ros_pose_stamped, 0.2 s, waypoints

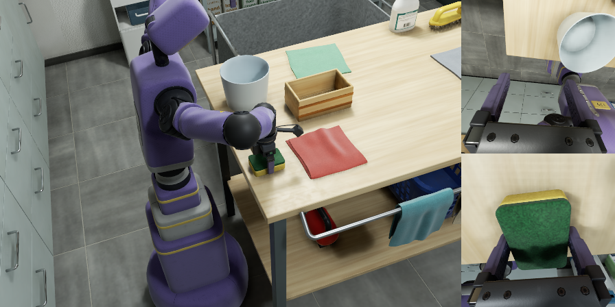R 267 -200 22, 0 0 -100, 1 -100 0, 68. L 329 261 310, 0 0 -100, 0 -100 0, 68. Camera -39 -1077 979, 16 69 -70, 95 -31 -9
right_pose: {position: {x: 0.2669, y: -0.1997, z: 0.0224}, orientation: {x: -1.000, y: -0.004, z: 0.002, w: 0.001}}
right_gripper: {position: 0.0680}
left_pose: {position: {x: 0.3294, y: 0.2614, z: 0.3101}, orientation: {x: -1.000, y: -0.001, z: 0.000, w: 0.000}}
left_gripper: {position: 0.0680}

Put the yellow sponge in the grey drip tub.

right_pose: {position: {x: 0.2673, y: -0.1999, z: 0.0120}, orientation: {x: -1.000, y: -0.004, z: 0.001, w: 0.002}}
left_pose: {position: {x: 0.3301, y: 0.2615, z: 0.3098}, orientation: {x: -1.000, y: -0.001, z: 0.000, w: 0.000}}
